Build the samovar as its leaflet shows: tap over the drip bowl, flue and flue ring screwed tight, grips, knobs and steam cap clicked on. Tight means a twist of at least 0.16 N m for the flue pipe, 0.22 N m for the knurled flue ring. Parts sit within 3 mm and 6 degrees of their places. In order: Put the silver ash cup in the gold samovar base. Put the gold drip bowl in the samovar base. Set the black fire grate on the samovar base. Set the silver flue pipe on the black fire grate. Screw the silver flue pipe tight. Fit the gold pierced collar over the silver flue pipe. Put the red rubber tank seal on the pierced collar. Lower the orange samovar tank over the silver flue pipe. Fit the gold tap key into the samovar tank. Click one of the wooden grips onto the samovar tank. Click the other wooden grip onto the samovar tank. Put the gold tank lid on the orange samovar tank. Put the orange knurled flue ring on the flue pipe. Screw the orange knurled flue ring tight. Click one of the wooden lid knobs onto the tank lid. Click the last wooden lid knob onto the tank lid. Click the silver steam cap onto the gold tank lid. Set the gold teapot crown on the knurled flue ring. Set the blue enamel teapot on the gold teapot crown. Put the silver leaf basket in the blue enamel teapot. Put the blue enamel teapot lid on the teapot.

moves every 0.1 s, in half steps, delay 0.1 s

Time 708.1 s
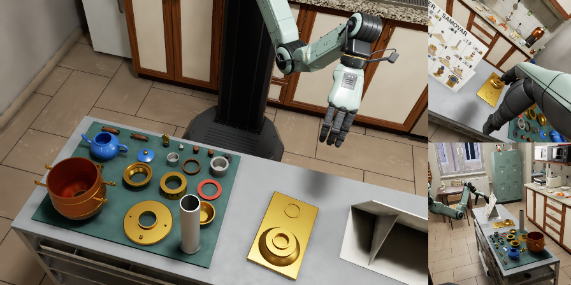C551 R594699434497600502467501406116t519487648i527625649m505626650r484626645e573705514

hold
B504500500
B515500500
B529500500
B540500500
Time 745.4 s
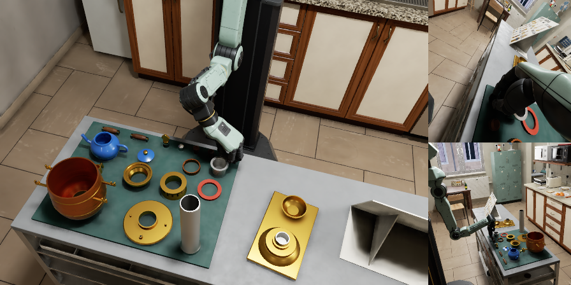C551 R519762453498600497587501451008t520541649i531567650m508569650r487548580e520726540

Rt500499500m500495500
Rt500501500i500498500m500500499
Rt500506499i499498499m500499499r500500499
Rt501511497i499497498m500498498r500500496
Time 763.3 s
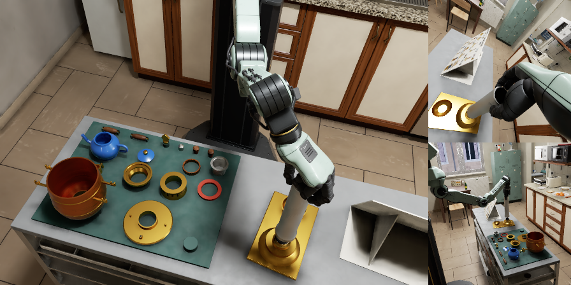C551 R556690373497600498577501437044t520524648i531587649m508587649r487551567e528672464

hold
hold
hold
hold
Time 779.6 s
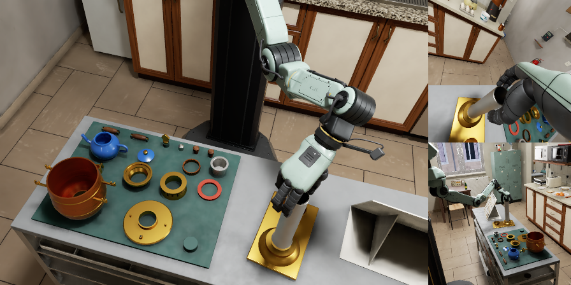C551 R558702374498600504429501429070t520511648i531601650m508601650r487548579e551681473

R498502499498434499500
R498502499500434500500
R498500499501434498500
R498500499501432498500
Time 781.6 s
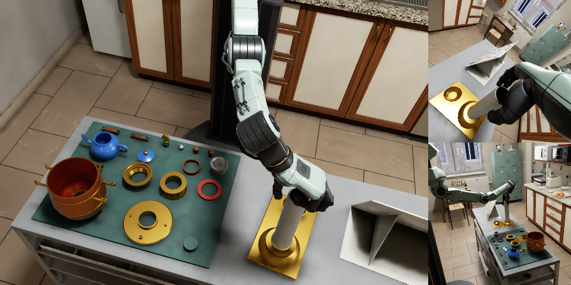C551 R555702373499600496597500476070t520511648i531601650m508601650r487548579e526662460

Rt500506500i500495500m500495500
Ri500495500m500495500
Rt500505500i500495500m500495500
Ri500495500m500495500
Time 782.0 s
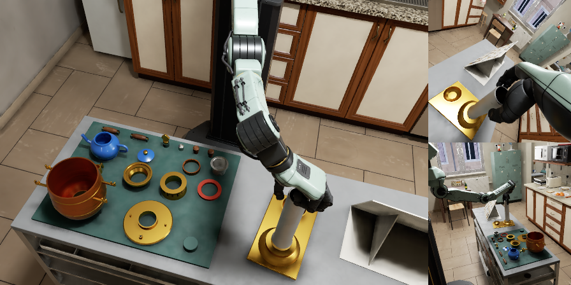C551 R555702373499600497597500475061t520517648i530596650m508596650r487548579e526662460

Rt500504500i500495500m500495500
Rt500503500i500495500m500495500
Rt499504500i500495500m500495500
Ri500495500m500495500
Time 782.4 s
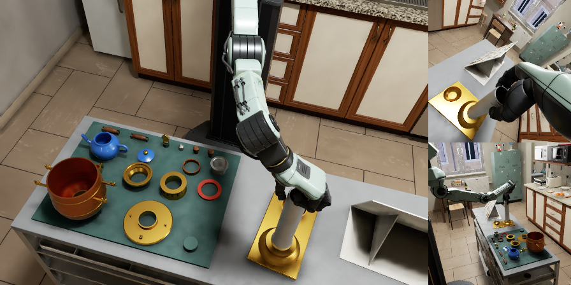C551 R555702373499600497597500475049t520521648i530589650m508590650r487548579e526662460

Rt500504500i500501500m500500499
Ri500499500m500498499
Rt501511498i500495499m500494498r500500497
Rt501518496i499490498m500490497r500500496
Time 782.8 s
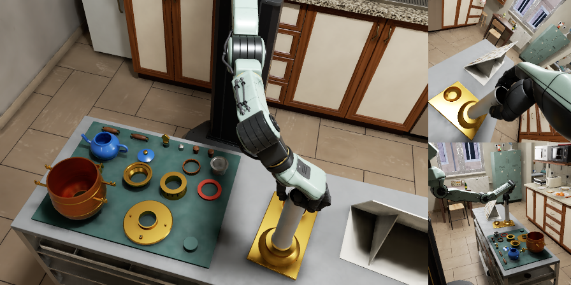C551 R555702373499600497597500475047t520523649i531589650m508589650r487548579e526662460

Rt501518496i499489498m500489497
Rt501519496i499489498m500489497r500500497
R500498500500504500500r500500497
R500498500500512500500r500500497
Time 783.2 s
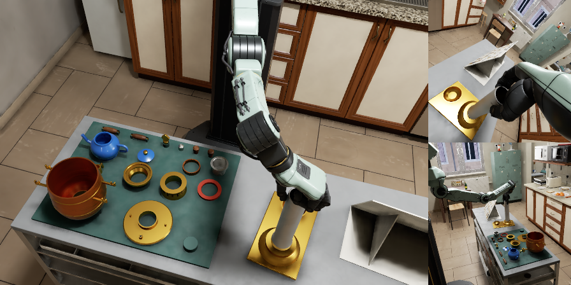C551 R555702373499600497597500475044t519524648i531587650m508588649r487548575e526662460

R500498500500522500500t502519496r500501497
R500498500500530500500r500501497
R500498500500534500500
R500498500500536500500r500501497
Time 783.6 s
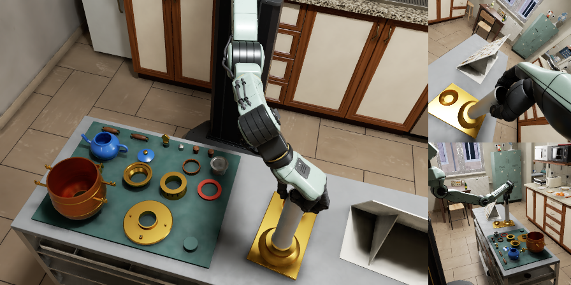C551 R555702373498600497589500455044t520524648i531587650m509587649r487549570e526671464

R500500500500536500500
R500500500498536499500
R499500502500536500500r500502499
R499500502500534500500
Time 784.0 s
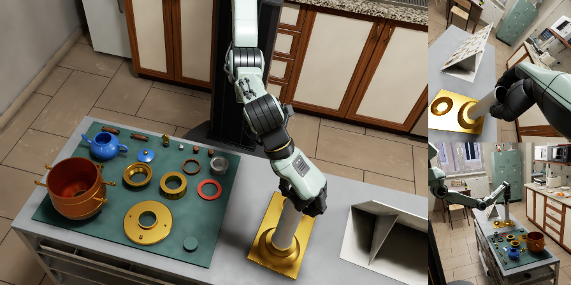C551 R556702374498600497575500434044t520524648i531587650m509587649r487550568e528678467

R498500499500534500500
R498500499499536502500
R497500501499536502500
R497500501500536500500
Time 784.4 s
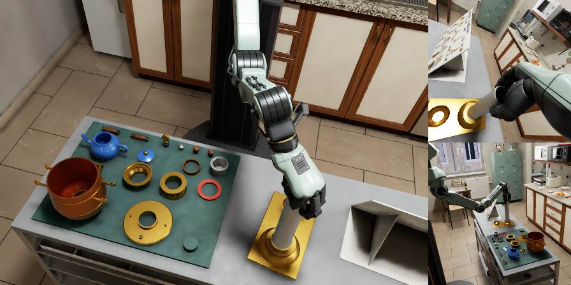C551 R556702374497600498554500416044t520524648i531587650m509587649r487552568e530684471

R498500499500536500500
R498500499500534500500
R500500500499536502500
R500500500499536502500
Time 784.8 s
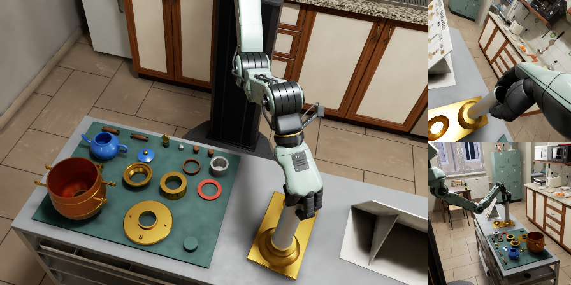C551 R556702374497600499526500403044t520524648i531587650m509587649r487552568e535688475

R500500500500536500500
R500500500500534500500
R498500499500534500500
R498500499501536503500
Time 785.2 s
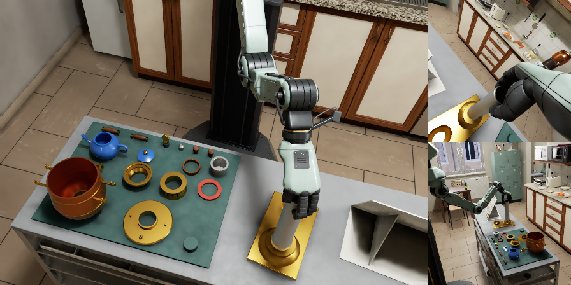C551 R556702374497600500502500400044t520524648i531587650m509587649r487552568e538689476

R499500502501536503500
R499500502500536500500
R499500502500536500500
R497500501499536502500
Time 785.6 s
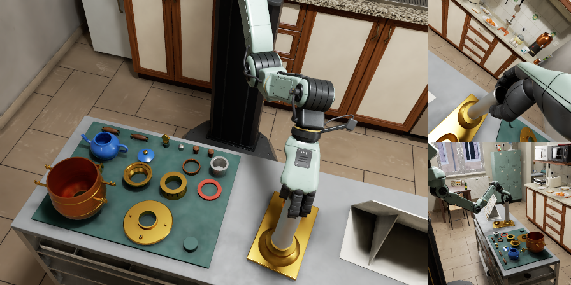C551 R557702374497600501474500403044t521524648i531587650m509587649r487552568e543688476

R499500502499536502500
R499500502502534501500
R497500501502534501500
R497500501500536500500
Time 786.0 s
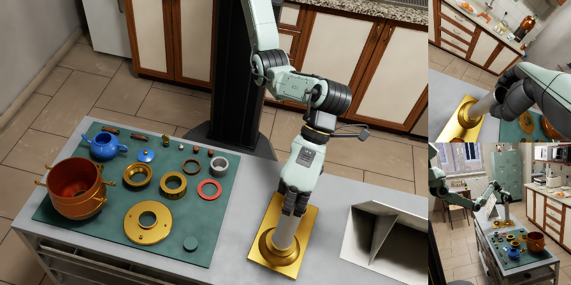C551 R557703374497600502449500414044t521524648i531587650m509587649r487552568e547685475

R499500502500536500500
R499500502499536502500
R499500502502536501500
R499500502502534501500
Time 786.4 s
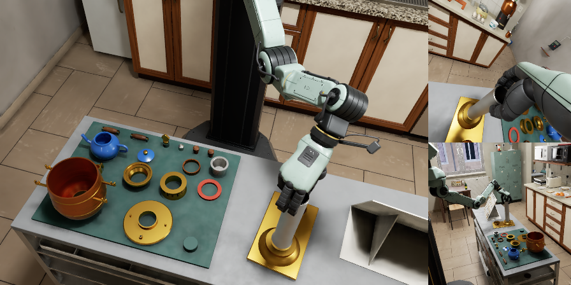C551 R558703374498600503425500434044t521524648i532587650m509587649r487552568e552679472

R499500502500534500500
R499500502500536500500
R499500502500536500500
R500500500502536501500
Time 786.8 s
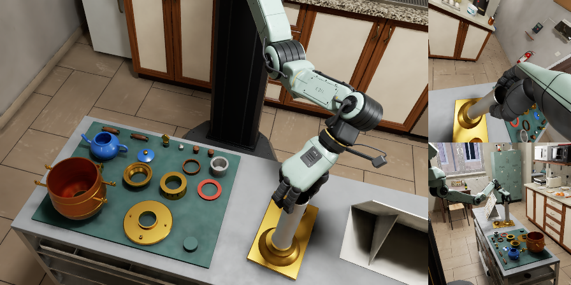C551 R558703374499600503411500454044t521524648i532587650m509587649r487552568e555673469

R499500502502530501500
R499500502500518500500
R497498501500510500500
hold
